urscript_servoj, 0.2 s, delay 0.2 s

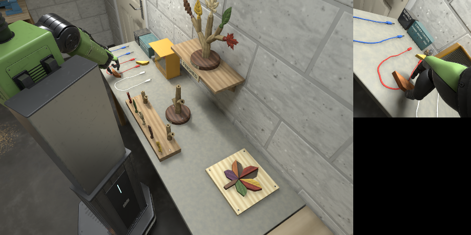R joints 14 38 52 -80 88, 351 -595 41, -17 5 -98, -28 -96 0, 23, tips 15 21 125, 15 73 125, 6 43 74, -10 40 66. Torso joints 900. Base. Camera -615 226 986, 33 -55 -77, -86 -51 0
servoj([0.2379, 0.6619, 0.9051, -1.4010, 1.5438])
rq_move(195)
set_thumb([0.015, 0.021, 0.125])
set_index([0.015, 0.073, 0.125])
set_middle([0.006, 0.043, 0.074])
set_ring([-0.010, 0.040, 0.066])
set_torso([0.900])
set_base([0.000, 0.000, 0.0000])

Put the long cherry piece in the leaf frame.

servoj([0.2343, 0.6636, 0.9147, -1.4074, 1.5455])
rq_move(196)
set_index([0.015, 0.072, 0.125])
set_ring([-0.010, 0.041, 0.065])
set_torso([0.883])
